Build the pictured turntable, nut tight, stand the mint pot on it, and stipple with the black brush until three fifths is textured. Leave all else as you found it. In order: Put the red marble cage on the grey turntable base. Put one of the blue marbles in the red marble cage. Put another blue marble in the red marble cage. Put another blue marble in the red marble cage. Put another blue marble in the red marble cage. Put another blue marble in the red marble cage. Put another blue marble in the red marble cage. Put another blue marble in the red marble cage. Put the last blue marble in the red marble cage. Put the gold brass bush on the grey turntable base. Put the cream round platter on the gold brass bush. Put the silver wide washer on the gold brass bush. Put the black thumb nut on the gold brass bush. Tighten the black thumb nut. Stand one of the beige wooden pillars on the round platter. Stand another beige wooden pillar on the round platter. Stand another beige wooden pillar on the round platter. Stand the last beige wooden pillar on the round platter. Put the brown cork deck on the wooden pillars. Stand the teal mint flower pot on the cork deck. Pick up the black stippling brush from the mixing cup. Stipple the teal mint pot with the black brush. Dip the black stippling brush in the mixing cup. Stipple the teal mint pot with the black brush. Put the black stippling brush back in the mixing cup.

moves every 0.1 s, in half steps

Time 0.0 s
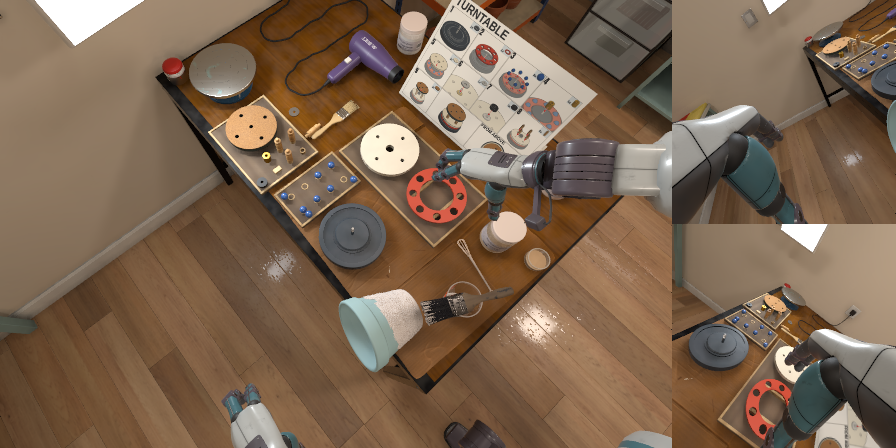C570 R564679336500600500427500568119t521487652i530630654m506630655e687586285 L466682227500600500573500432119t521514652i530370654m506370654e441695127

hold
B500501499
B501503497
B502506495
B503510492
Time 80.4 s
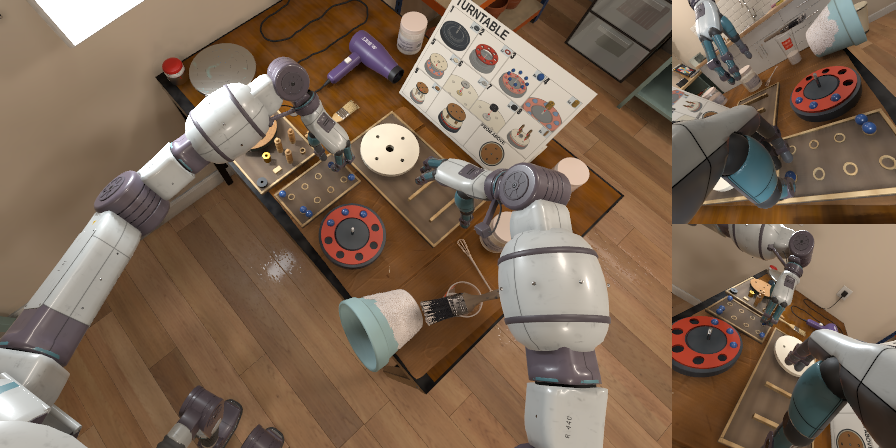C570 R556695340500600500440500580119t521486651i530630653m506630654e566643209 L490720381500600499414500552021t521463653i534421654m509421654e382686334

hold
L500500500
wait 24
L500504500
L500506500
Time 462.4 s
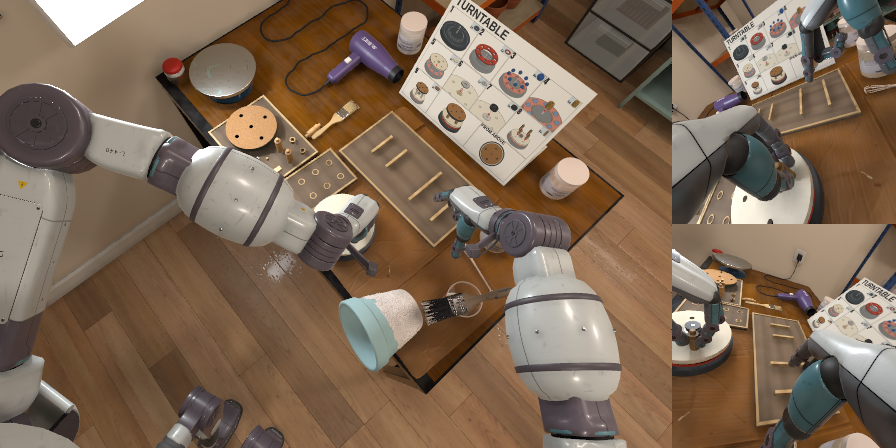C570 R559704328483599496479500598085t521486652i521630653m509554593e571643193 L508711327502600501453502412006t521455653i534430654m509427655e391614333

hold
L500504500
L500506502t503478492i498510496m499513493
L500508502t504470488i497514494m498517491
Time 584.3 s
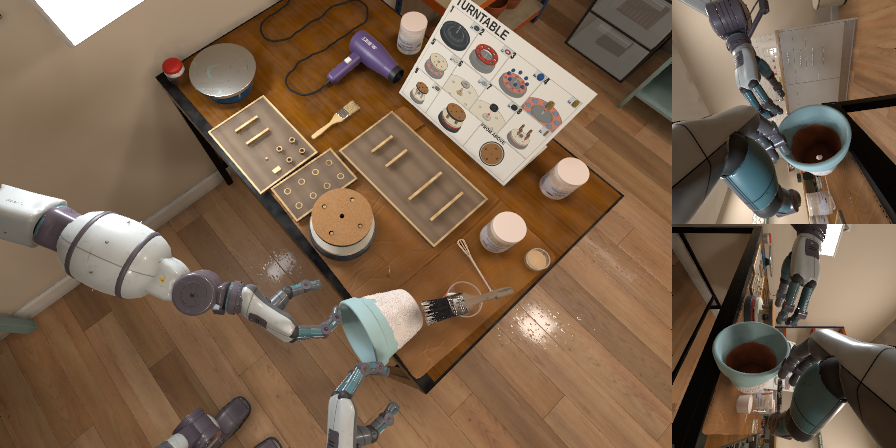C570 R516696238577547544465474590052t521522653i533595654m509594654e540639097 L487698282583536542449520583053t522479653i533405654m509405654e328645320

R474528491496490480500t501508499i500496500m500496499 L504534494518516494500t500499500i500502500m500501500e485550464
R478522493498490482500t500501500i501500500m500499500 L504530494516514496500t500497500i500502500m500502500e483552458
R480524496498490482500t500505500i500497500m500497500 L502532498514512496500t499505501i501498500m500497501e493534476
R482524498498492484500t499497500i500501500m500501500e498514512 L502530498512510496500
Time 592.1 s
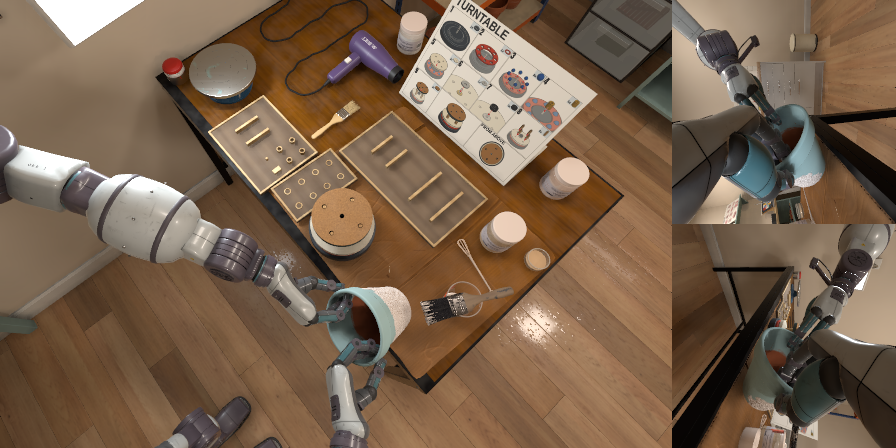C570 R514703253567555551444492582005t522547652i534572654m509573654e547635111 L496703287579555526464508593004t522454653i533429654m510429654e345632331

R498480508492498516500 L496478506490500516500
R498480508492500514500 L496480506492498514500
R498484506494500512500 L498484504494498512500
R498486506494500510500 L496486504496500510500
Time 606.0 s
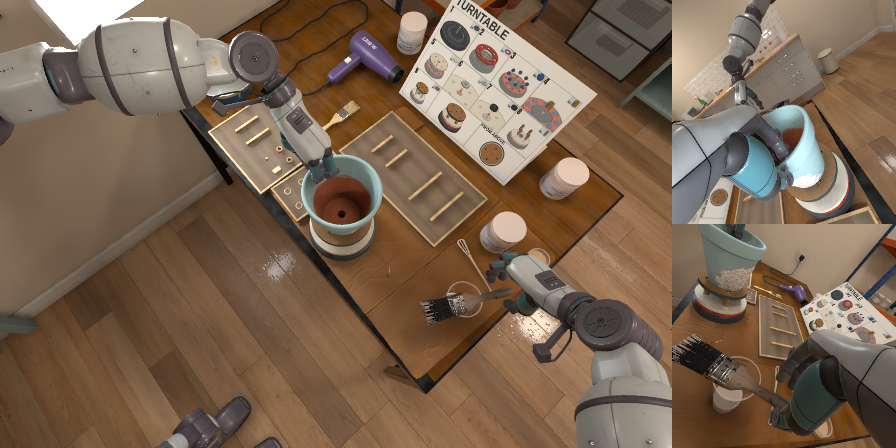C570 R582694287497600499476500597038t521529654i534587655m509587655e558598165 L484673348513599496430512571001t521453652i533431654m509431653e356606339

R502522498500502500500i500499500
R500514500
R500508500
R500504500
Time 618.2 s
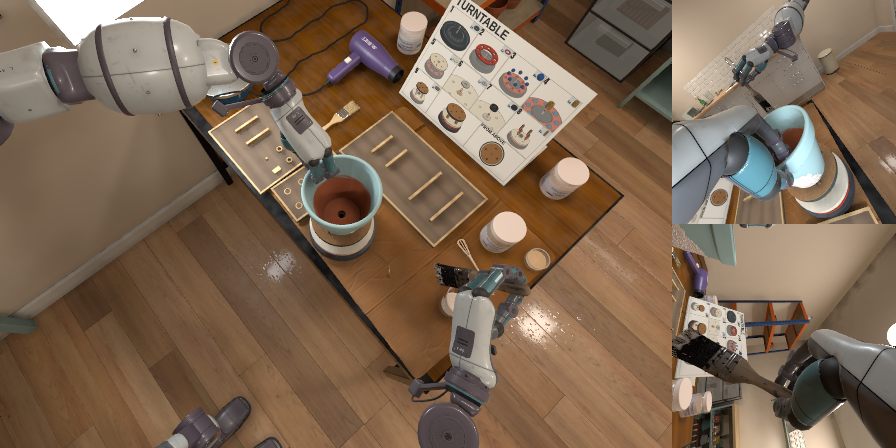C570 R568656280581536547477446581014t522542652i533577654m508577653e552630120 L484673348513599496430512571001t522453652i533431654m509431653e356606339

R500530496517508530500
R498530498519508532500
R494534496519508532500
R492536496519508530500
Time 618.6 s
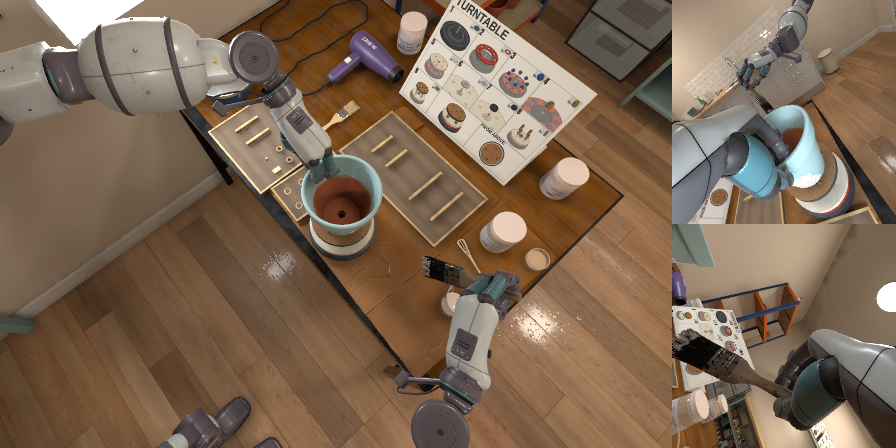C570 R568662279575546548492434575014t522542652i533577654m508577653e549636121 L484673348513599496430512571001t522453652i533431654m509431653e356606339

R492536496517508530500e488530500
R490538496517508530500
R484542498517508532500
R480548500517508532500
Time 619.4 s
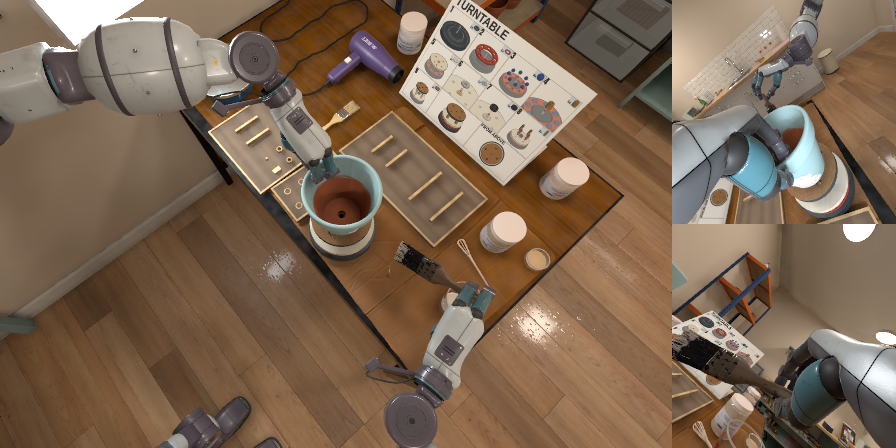C570 R559681280555563555534423554014t522542652i533577654m508577653e543651122 L484673348513599496430512571001t522453652i533431654m509431653e356606339

R464548507517508530500
R462550509519508530500
R460548511517508532500e470546517
R458548515517508530500
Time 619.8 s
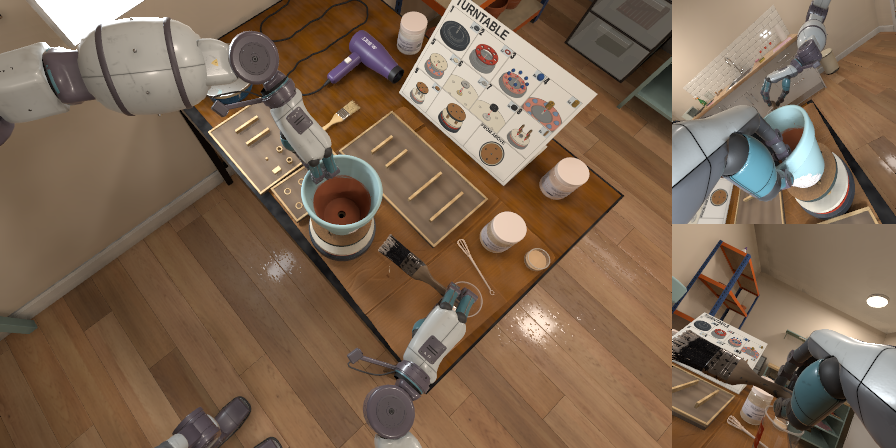C570 R551691282544567560553427543014t522542652i533577654m508577653e537661124 L484673348513599496430512571001t522453652i533431654m509431653e356606339

R458530521513506522500
R459516527506504514500e483530532
R467496527
R475494523
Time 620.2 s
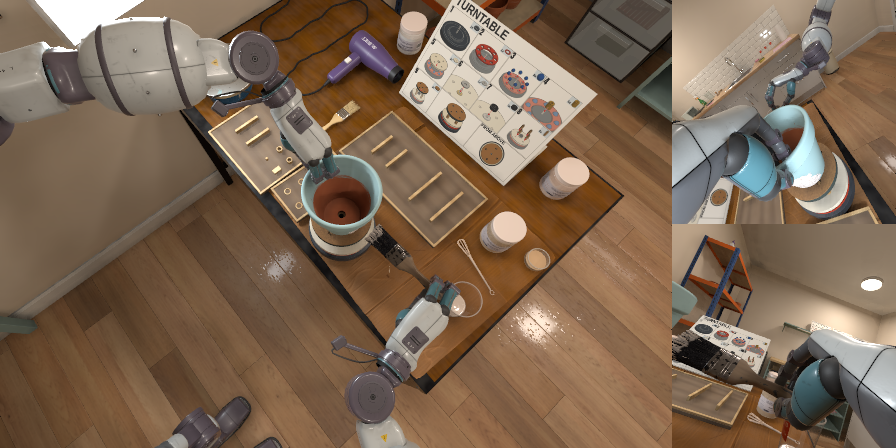C570 R544693287540568562560430538014t522542652i533577654m508577653e533667130 L484673348513599496430512571001t522453652i533431654m509431653e356606339

R482496516
R490496510
hold
hold
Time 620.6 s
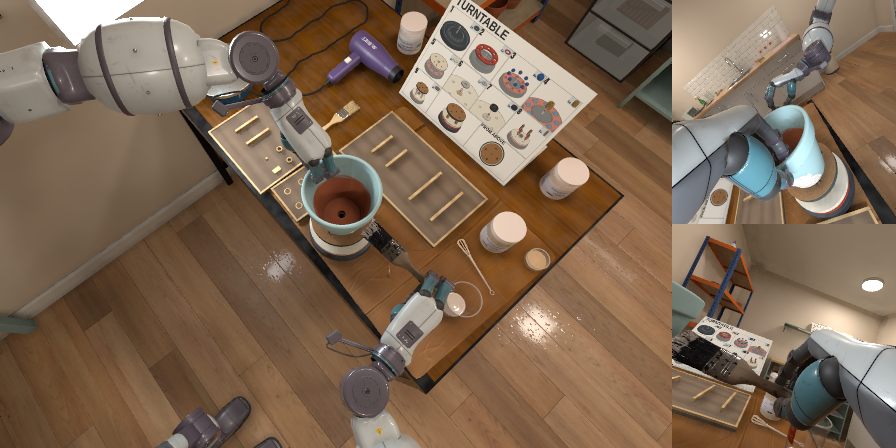C570 R542693289540568562560430538014t522542652i533577654m508577653e532668133 L484673348513599496430512571001t522453652i533431654m509431653e356606339

hold
R498500500502500504500
R498500500502500506500
R498500498502500508500
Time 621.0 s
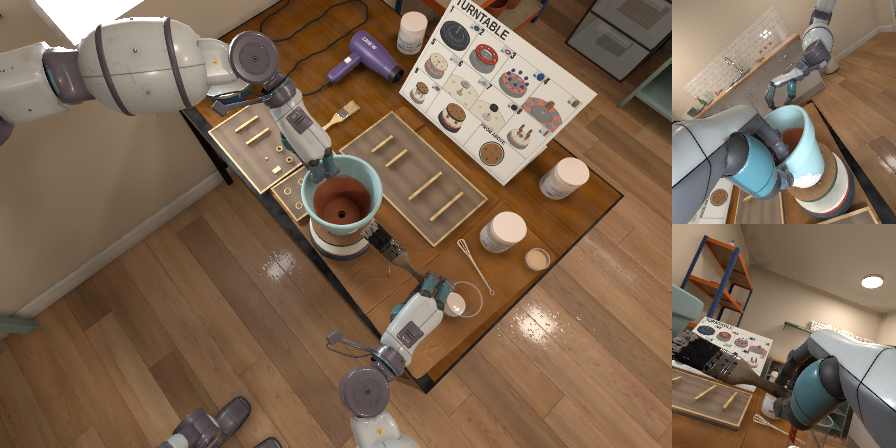C570 R541693289539568562561431538014t522542652i533577654m508577653e532669133 L484673348513599496430512571001t522453652i533431654m509431653e356606339

R500500498502500510500 Lt504471488m499513494
R500500498502500508500
R498498500502500506500
R494498504
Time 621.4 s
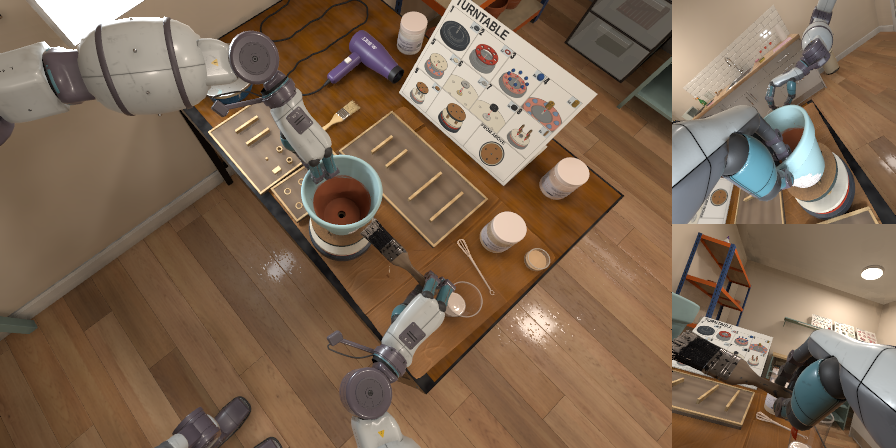C570 R541693289535569563565434537014t522542652i533577654m508577653e532669132 L484673348513599496430512571001t522453653i533431654m510431653e356606339

R490496510e502500512
R488496512
R488494510
R492498506
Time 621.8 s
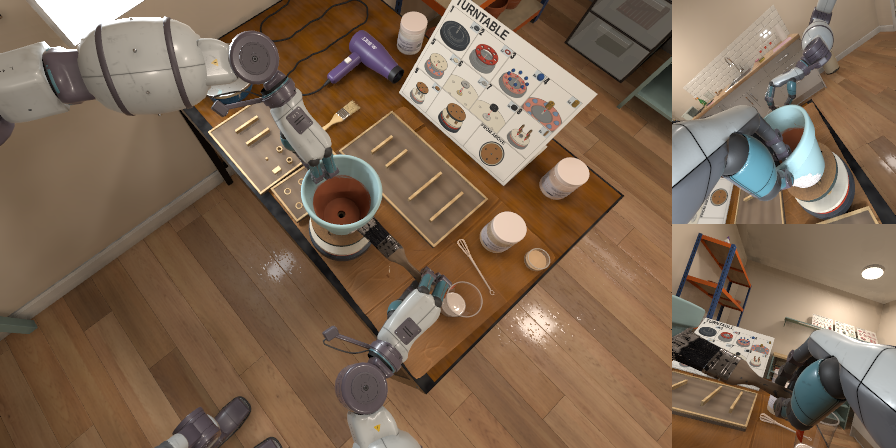C570 R539692291535569563565434537014t521542652i533576654m508577653e532669134 L484673348513599496430512571001t522453653i533432654m510432653e356606339

hold
hold
hold
R506502494
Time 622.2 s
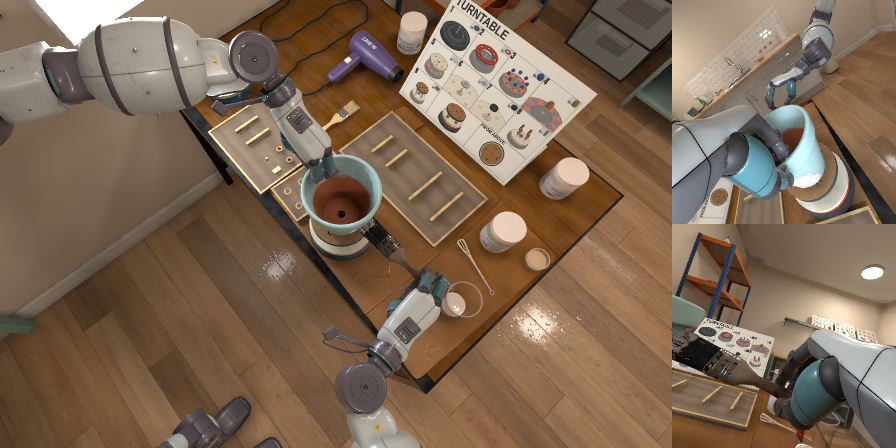C570 R539692291535569563565434537014t521542652i533576654m508577653e532669135 L484673348513599496430512571001t522453653i533432654m510432653e356606339

R514504484
R521508477
R523508477e505488476
R516506486
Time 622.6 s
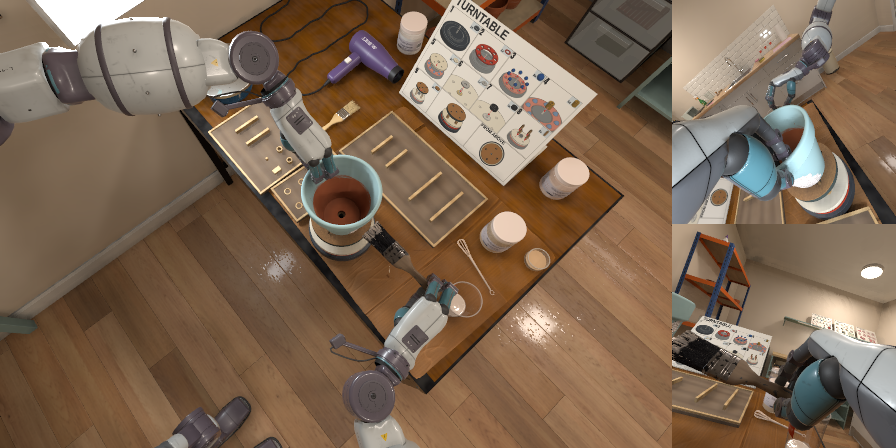C570 R543694287535569563565434537014t521542652i533576654m508577653e532668130 L484673348513599496430512571001t522453653i533432654m510432653e356606339

R508500494
hold
hold
hold
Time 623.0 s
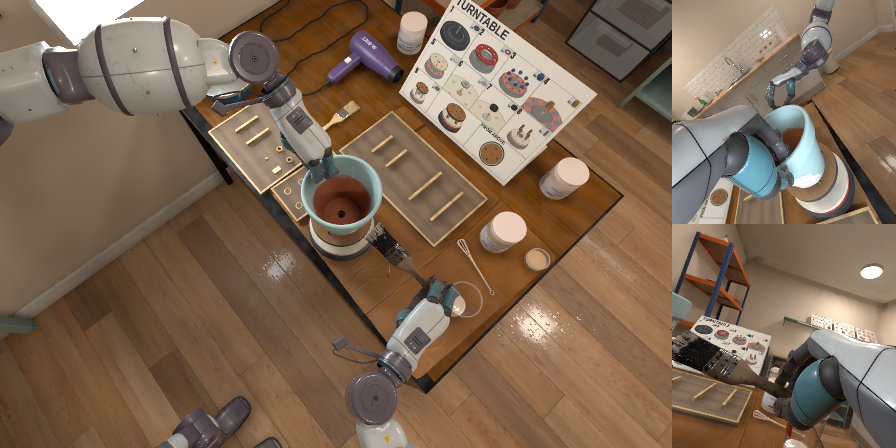C570 R543694287535569563565434537014t521542652i533576654m508577653e533667130 L484673348513599496430512571001t522453653i533432654m510432653e356606339

hold
R500478498496500498500
R500456496492500494500
R502436498490500490500e526466509
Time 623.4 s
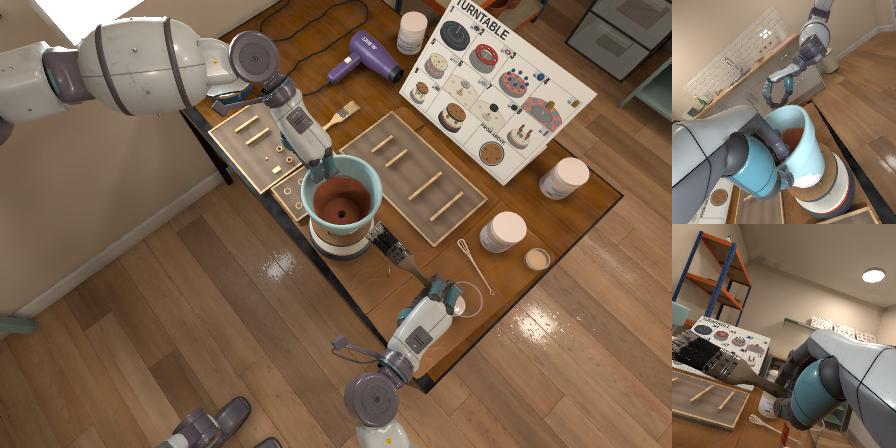C570 R543689286536570561564433539014t521542652i533576654m508577653e534665130 L484673348513599496430512571001t522453653i533432654m510432653e356606339

R502436498488500490500
R502434500488500490500
R498444500488500494500
R494466506492500496500e514482518
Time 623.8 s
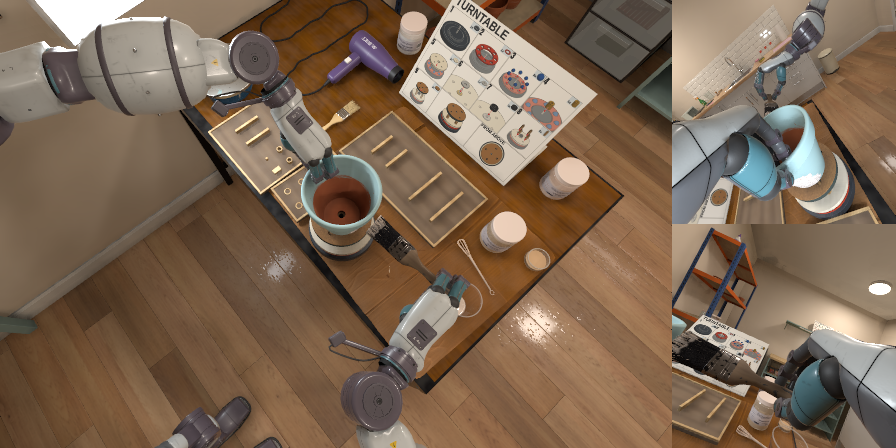C570 R544676286541573555559433545014t521542652i533576654m508577653e539659132 L484673348513599496430512571001t522453653i533432654m510432653e356606339

R490484510
R486498512
R488498512
R492498508
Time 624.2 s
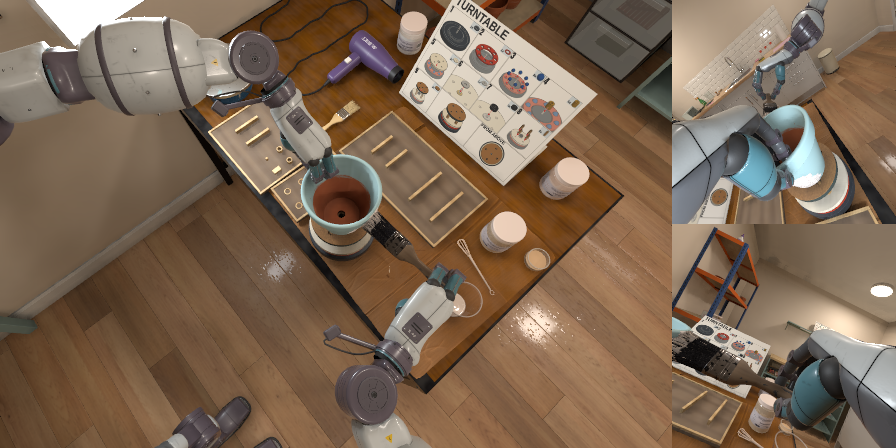C570 R542675288541573554559433545014t521542652i533576654m508577653e539659136 L484673348513599496430512571001t522453653i533432654m510432653e356606339

R498498502
R508500492
R518502482
R523504477e507486472
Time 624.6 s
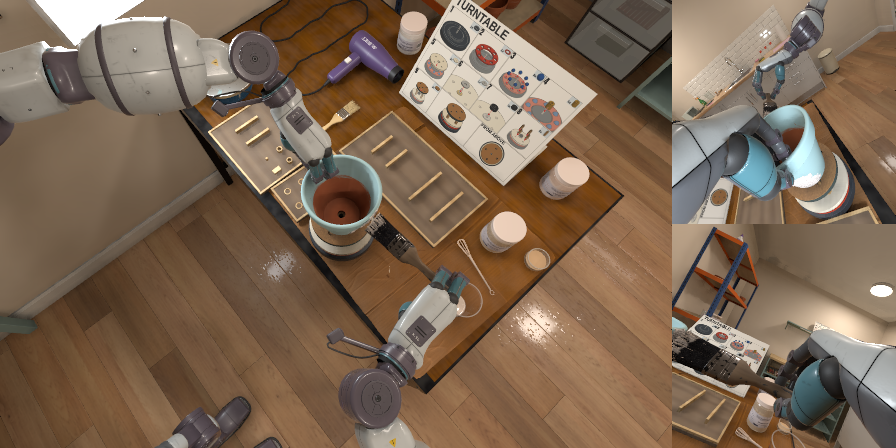C570 R544676286541573554559433545014t521542652i533576654m508577653e539659134 L484673348513599496430512571001t522453653i533432654m510432653e356606339

R522502479
R512500488
hold
R500500500
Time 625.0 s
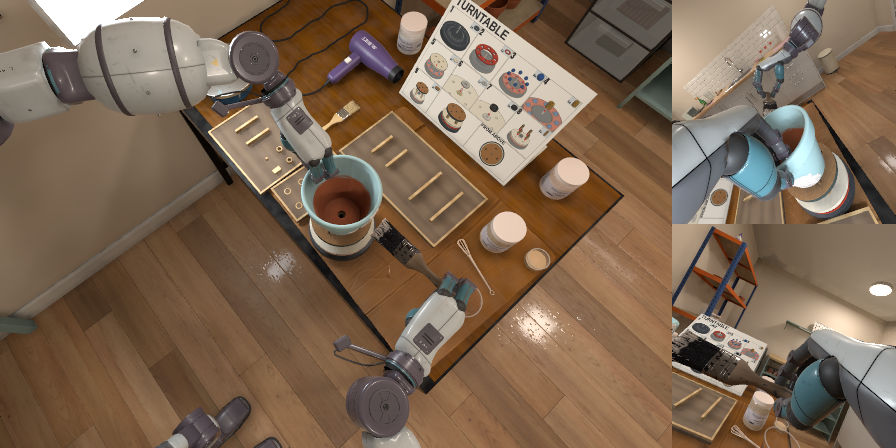C570 R546676284541573554559433545014t521542652i533576654m508577653e540657130 L484673348513599496430512571001t522453653i533432654m510432653e356606339

hold
hold
R502500504502498500500 L496500496500494500500
R502500508502496500500t503524491i498486495m500489496 L494500490500486500500
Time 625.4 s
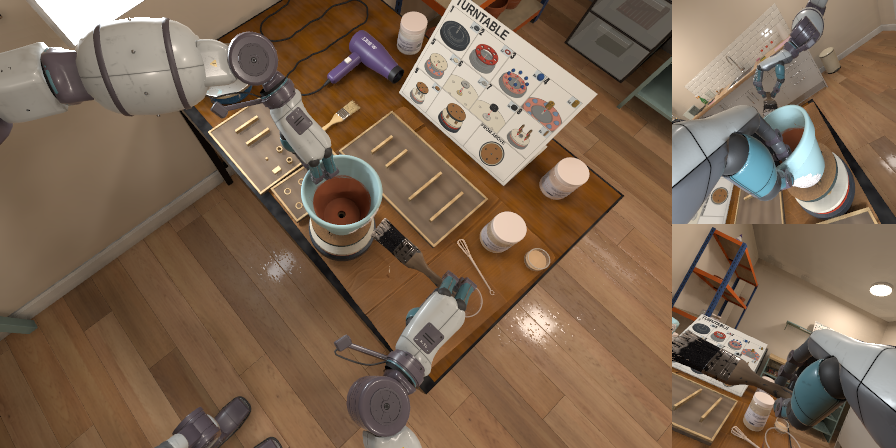C570 R546676284541573555558433545014t521542652i533576654m508577653e540657130 L483673347513599496428512569001t522453653i533432654m510432653e355606339

R504500508502496500500t503525491 L490500488500480500500t504472488i497514494m498512494
R504498508502496500500 L490500486500478500500
R504498510502496500500i498486495m499488495 L488500486500474500500t504473489
R504498510502494500500 L490500484500474500500m498511495
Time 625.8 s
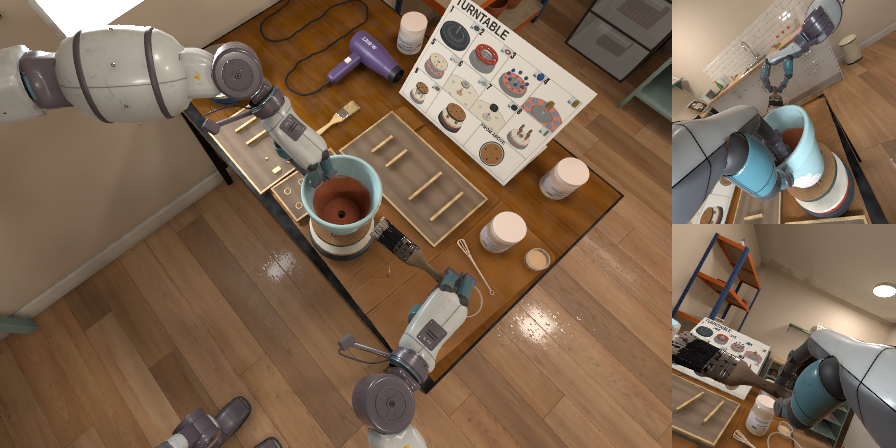C570 R547676286539572557557432546014t521543652i533576654m509577654e541657131 L481673345513599499418512556001t522453653i533432654m509432653e348605338

R502500510 L490500484500472500500
R504500510500496500500 L492500484500474500500t504474489i498514494
R502500510500496500500 L492500484500474500500m500510495
R504498510502494500500 L494500486500476498500
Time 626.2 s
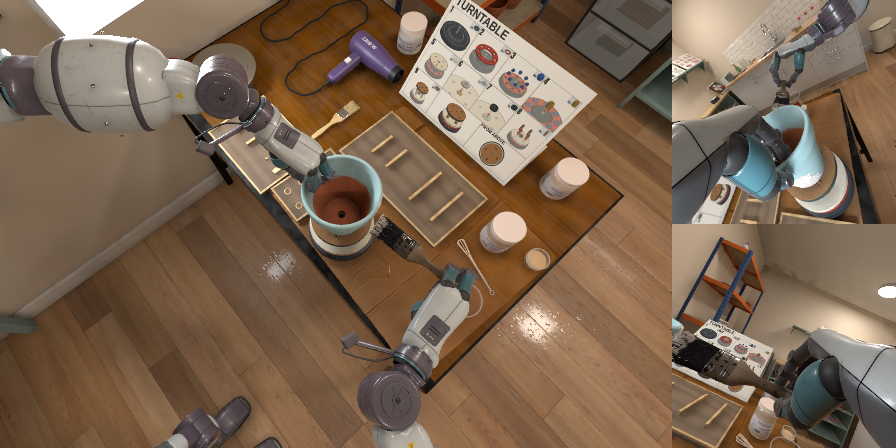C570 R547676288538572558555432548014t521543652i533576654m509577654e541656131 L480673342513599501409512540001t522453653i534432654m509431654e342602337

R504500508502494500500 L494500486500478500500
R504498508502496500500 L496500488500482500500t503474490i497513495m499511495
R504498510502496500500t504526490 L498500492500488500500
R502500512502496500500e506492504
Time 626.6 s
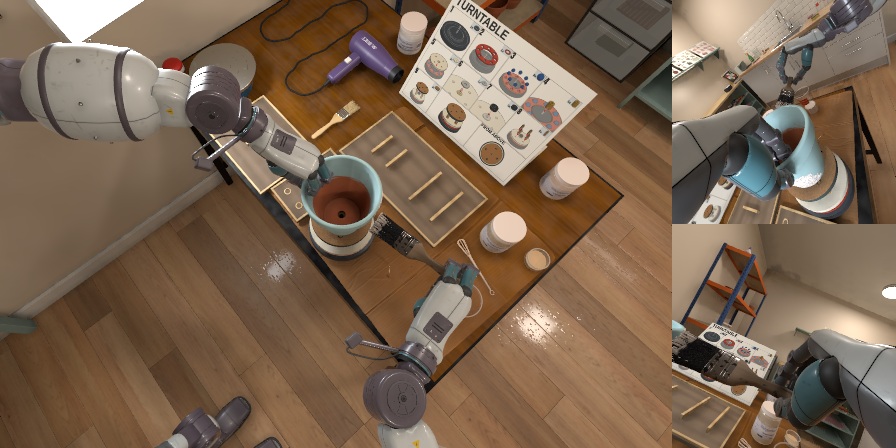C570 R548676290536571560554431549014t521543652i533576654m509577654e541656131 L479673340513599503405512530001t522453653i534431654m509431654e338600336

R498500512500496500500
R490500510
R486498510
R486500510
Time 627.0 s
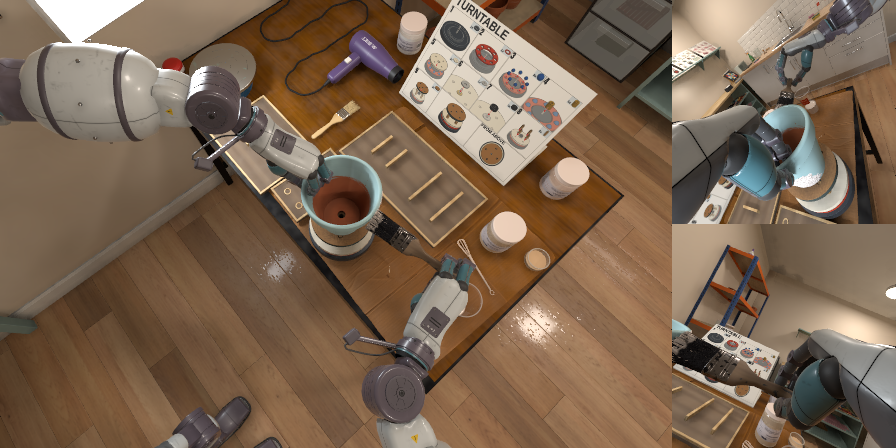C570 R547676292535571561553431550014t521543652i533576654m509577654e542655133 L479673340513599503405512529001t522453653i534432654m509431654e338600336

hold
R496500502
R508500492
R516506484502500502500
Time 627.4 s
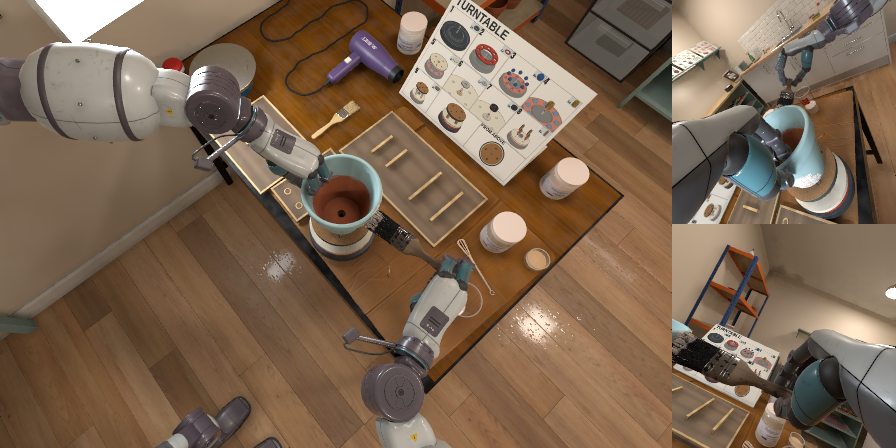C570 R546676293535571561553431550014t521543652i533576654m509577654e542655134 L479673340513599503405512529001t522453653i534432654m509432654e338600336

R514536486506500508500
R502568496512500514500e476534485
R488586508514500518500
R482578516512500516500
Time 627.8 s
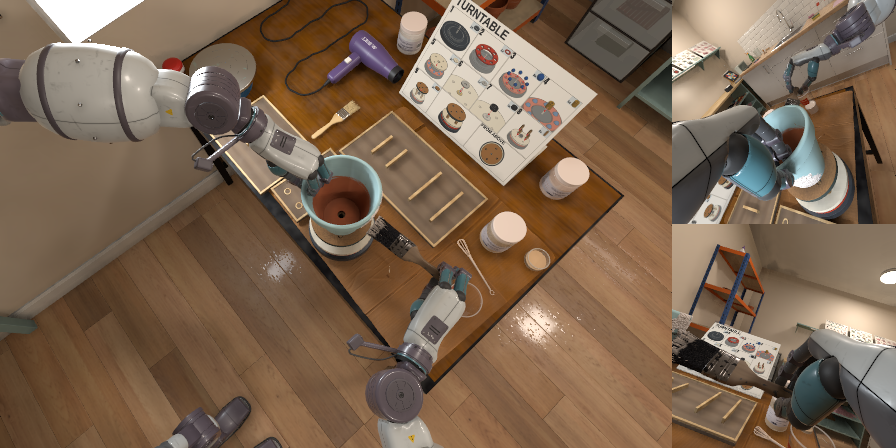C570 R547686292530570565558433546014t521543652i533576654m509577654e538661131 L479673340513599503405512529001t522453653i534432654m509432654e338600336

R480548516508500510500
R484516512
R486494512
R488496510
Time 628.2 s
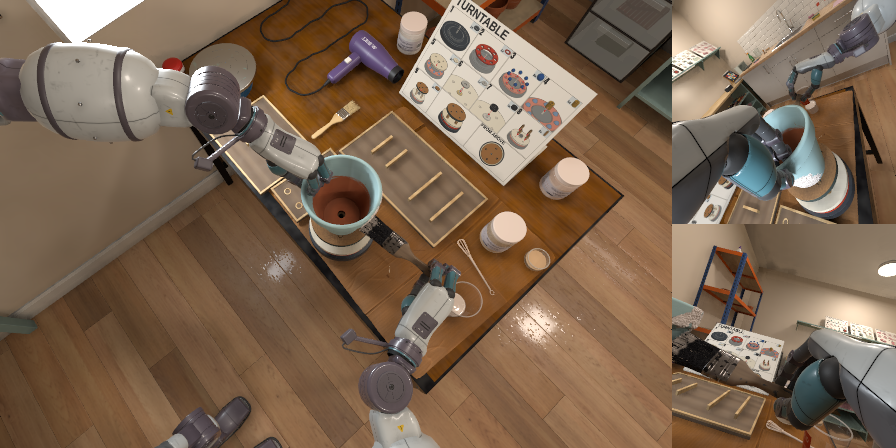C570 R543692295527569568561434543014t521543652i533576654m509577654e534667133 L479673340513599503405512530001t522453653i534432654m509432654e338600336

R492496506
R498498502
R510500492e508490492
R518506486
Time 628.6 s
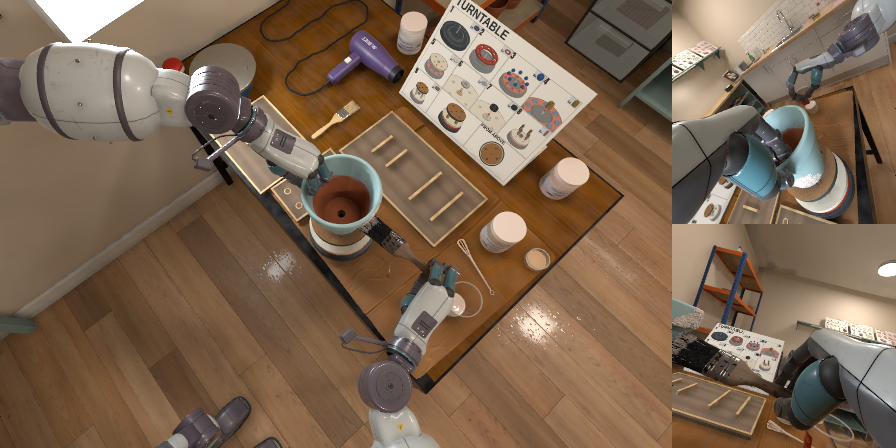C570 R544692295527569567561434543014t521543652i533576654m509577654e534666133 L479673340513599503405512529001t522453653i534432654m509432654e338600336

R514518488
R500530496
R490536502500502500500
R488532502500504500500
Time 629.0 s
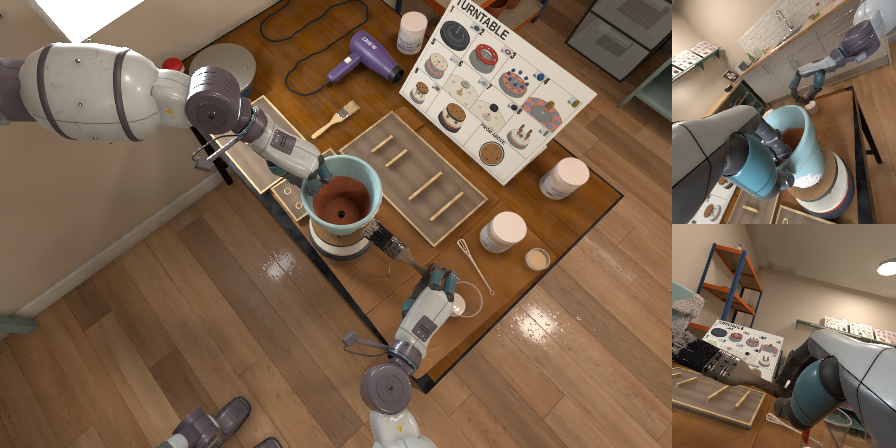C570 R545697294527569567561434543014t521543652i533576654m509577654e532668132 L479673340513599503405512529001t522453653i534432654m509432654e338600336

R486520506
R486502510e496504512
R486496510t505526490
R488496508
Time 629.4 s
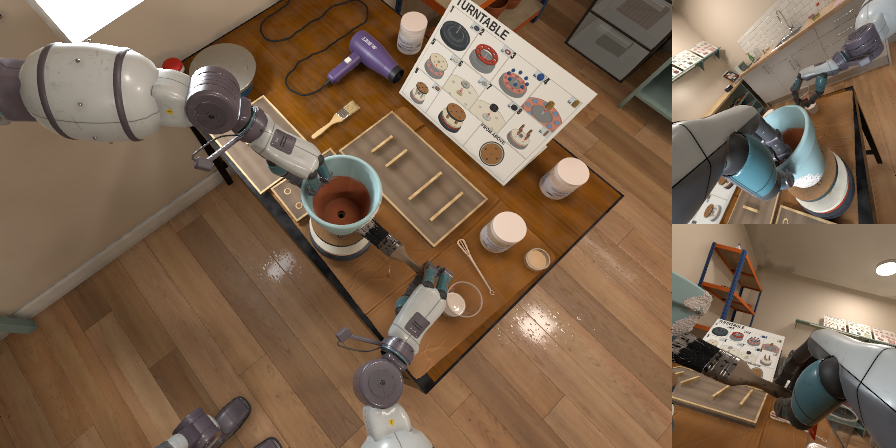C570 R542699295528569567562434542014t521543652i533576654m509577654e531670134 L479673340514599503405512530001t522453653i534432654m509432654e338600336

R490500506
R496498502
R508502492
R518506482
